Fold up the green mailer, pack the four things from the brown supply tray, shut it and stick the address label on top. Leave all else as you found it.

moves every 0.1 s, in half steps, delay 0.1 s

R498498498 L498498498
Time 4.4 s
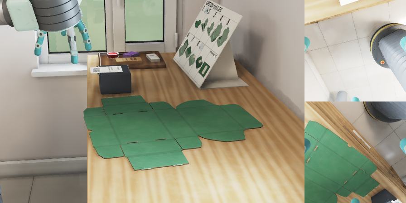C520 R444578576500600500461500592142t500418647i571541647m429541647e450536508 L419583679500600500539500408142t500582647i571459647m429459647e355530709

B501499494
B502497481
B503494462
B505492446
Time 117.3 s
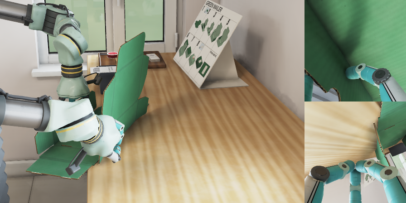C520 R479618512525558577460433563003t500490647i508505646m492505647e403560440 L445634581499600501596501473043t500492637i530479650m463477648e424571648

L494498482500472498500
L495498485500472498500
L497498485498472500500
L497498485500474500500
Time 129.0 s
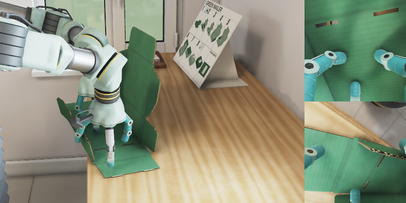C520 R473629533495596526481474595113t500441647i570540647m453527647e431547469 L459635588500600500576500565057t500542647i525490647m465480647e422574648

R486498509t500505500
R488498510502500500500t500504500
R488496508502500500500t500497500i493497502m506496499
R489496506t500492500i499500500m501500500
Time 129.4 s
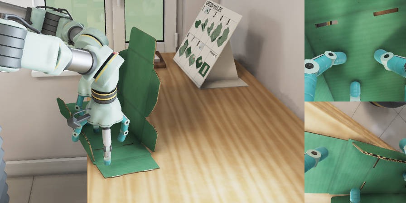C520 R471629534495596527481472594108t500446647i570540647m455526647e431547468 L459635588500600500576500565057t500542647i525490647m465480647e422574648

R490496506502500500500t500501499i493496499m499501500
R493498505t500506499i492495499m497502500
R495498503t500502499i492495499
Rt500499500i491495499
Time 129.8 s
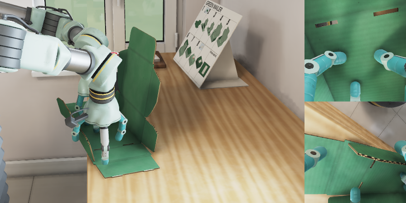C520 R469629535494596528482471594102t500445647i562536647m456526647e431547467 L459635588500600500576500565057t500542647i525490647m465480647e422574648

Rt500499500i490495500
Ri490494500
Rt500502500i495497500
Rt500502500i496497500
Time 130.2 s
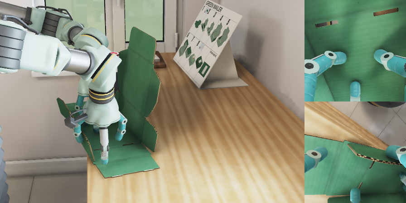C520 R469629535494596529482471594094t500445646i551529647m455526646e430547467 L459635588500600500576500565057t500542647i525490647m465480647e422574648

Rt500502500i501501500
Rt500507500i487493500m513492499
Rt500519498i472484496m528484494
R498496498i472484495m526485494 Li502498501m499500500
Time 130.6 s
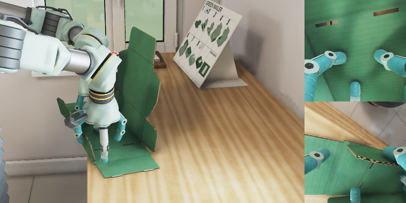C520 R469629535494596529481471594081t500450646i545526647m461523646e431547467 L459635588500600500576500565057t500542647i525490647m465480647e422574648

R500496490t500496503i496498502m500500503 L496506501i500499500m499500500
R503496478498498500500t500466504i529518505m468518507 L496504501t500501500i501499500m499499500
R507494467498496500500t500457501i541525503m452527504 L496498501t500503500i503498500m498498500
R508494457496494499500i536521497m462522499 L496494501t500505500i504497500m496497500
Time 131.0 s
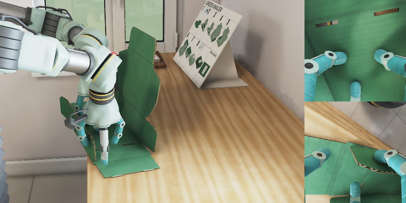C520 R470628533494596528481471594091t500440650i545526651m459524650e430547466 L459635588499600500576500565057t500542647i525490647m464480646e422574648

R507494450496492499500i518511496m479512496 L496490501t500507500i509494500m493496500
R507494448497492497500t500496498 L498488500500498498500t500503500i516489500m493495500
R509494451497492497500t500498499i501501499 L500490500t500499500i512490500m497498500
R515496458496492499500 L502494500i507493500m502501500
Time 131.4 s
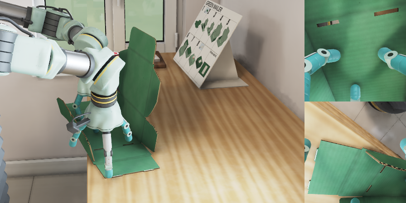C520 R471628524494596526477473593142t500419647i571541647m429541647e428547463 L459635588500600500576500565075t500548647i536482647m458476646e422574649

R526498465496492499500 L504496501
R536498475496492499500t500501500 L504496499i500499500
R542498485498492500500 L504498499
R544496495498492500500 L502498498
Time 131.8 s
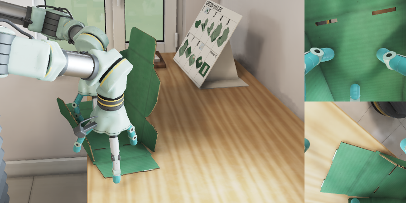C520 R476628518493597524472475593142t500418646i571541646m429541647e427548462 L459634588500600500576500565075t500546647i539478647m460477647e423573648

R546496506 L502498500
R548494515498496500500e530504552 L502498500
R549494521498496498500e534506559 L502498500
R549494521498496498500e534508561 L500498500500498500500
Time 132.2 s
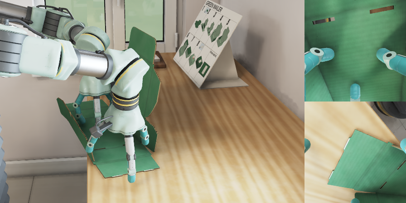C520 R484628519492597523469475592142t500418646i571541646m429541647e431549468 L460634588500600500576500565075t500546647i539478647m461477647e423573648

R549496521e531514562
R546498522500496500500e530518568
R546500522500496500500
R543498526500496500500
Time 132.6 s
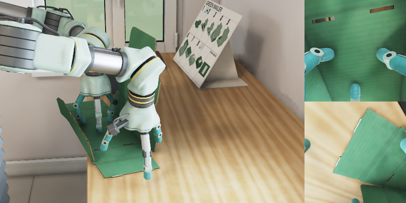C520 R493628522491597523467476591142t500418646i571541646m429541647e436550477 L460634588500600501575500566075t500546647i539478647m461477647e423574647

R532504532500494500500
R518502541500494498500
R502500548500492498500
R490498547498494498500
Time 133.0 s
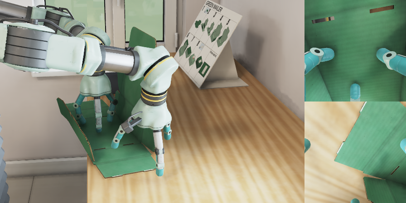C520 R499629528490597523464475590142t500418646i571541646m429541647e440553488 L460635588500600501575500566075t500546647i539478647m461477647e423573647

R479496540
R473496529498496500500
R471498512500498500500
R471498500500500500500
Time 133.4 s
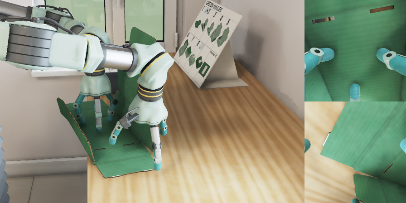C520 R496629534490597522461476589142t500418646i571541646m429541647e440553490 L460634588500600501575500566075t500546647i539478647m461477647e423573647

R472498490
R474498486
R474496486500502500500e493492478
R474496486
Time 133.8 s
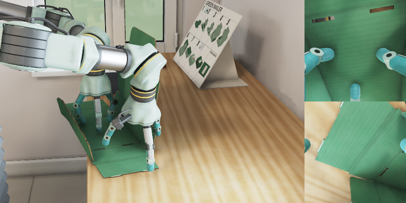C520 R492629533491597522461476589142t500418646i571541646m429541647e439552485 L460634588500600501575500566075t500546647i539478647m461477647e423573647

R474496488500502500500
R474496486500502500500
R474496486
R474496486500502500500
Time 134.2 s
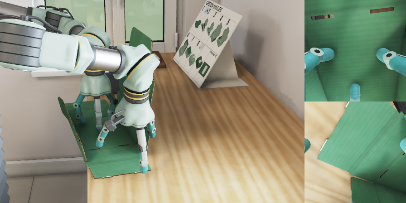C520 R488629530491597522463476590142t500418646i571541646m429541647e437550480 L461634588500600501575500566075t500546647i539478647m461477647e423573647

R474496486500502500500
R474496486
R474498488500502500500
R474498490500502500500
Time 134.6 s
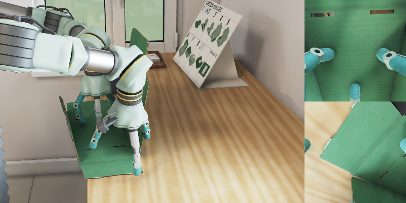C520 R484629528491597522464476590142t500418646i571541646m429541647e435549475 L460634588500600501575500566075t500546647i539478647m461477647e423573647

R477498491
R483496492500502500500
hold
hold
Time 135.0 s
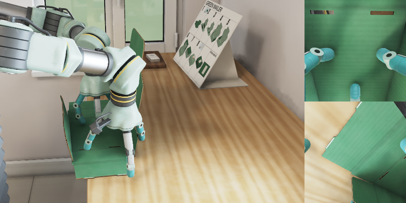C520 R481629526492597523465476590142t500418646i571541646m429541647e433549472 L460634588500600501575500566075t500546647i539478647m461477647e423573647

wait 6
L498502502
L497506503
L497510503
L497512503
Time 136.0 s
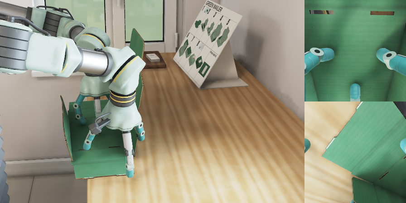C520 R481629526492597523465476590142t500418646i571541646m429541647e433549471 L460635588500600501575500566075t500546647i539478647m461477647e423574647

L498512502
R496498501 L498516502
R494500501500496500500
R490500500500490500500 Li499500501
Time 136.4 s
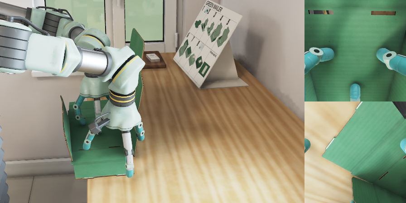C520 R481629526492597523465476590142t500418646i571541646m429541647e433549471 L460636588500600500575500566075t500546647i540478646m461477646e423574647

R484500497500482500500 L497516503
R479500495500478500500 Lt500499500i498500501m500501501
R473500494500476500500m501501500
R468498495500476500500
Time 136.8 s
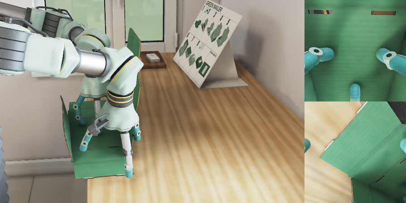C520 R479629525490597522458476587142t500418646i571541646m428541646e432549470 L460636588500600500575500566075t500545647i540478646m461477646e423574647

R464496498500480500500
R460496504500484500500 Li497500501m500501502
R457496507m502501500e492488488
R456496507500498500500m502502500e493488486
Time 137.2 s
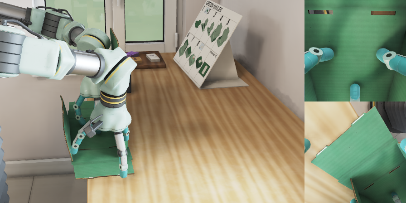C520 R473629524487597521448476582142t500418646i571541646m428540646e431549467 L461636588500600500575500566075t500545647i540478646m461477646e423574647

R456496507500508500500e489488483
R456498505500516500500
R460496505500522502500m502502501 Li496500501m499501501
R469496503500524500500 Lm499501501
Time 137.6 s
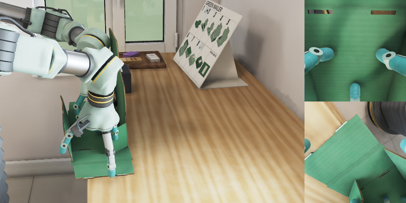C520 R466629525488597521450476583142t500418646i571541646m429540646e428547464 L461636587500600499575501566074t500545647i540478646m461477647e423574647

R474498507500526502500m502502501 Li496499501
R482498508500526500500 Li495499501
R487498512500526500500
R493498513500526500500
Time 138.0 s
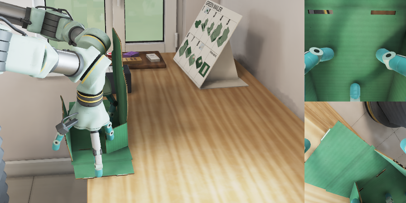C520 R462629526491597523463476590142t500418646i571541646m429542647e426546461 L461636588500600499575501566074t500545647i540478647m461477647e423574647

R507498516500524500500
R518496518500522500500
R525496518500518500500m500500499 Li495499501m499501501
R521496515500514500500
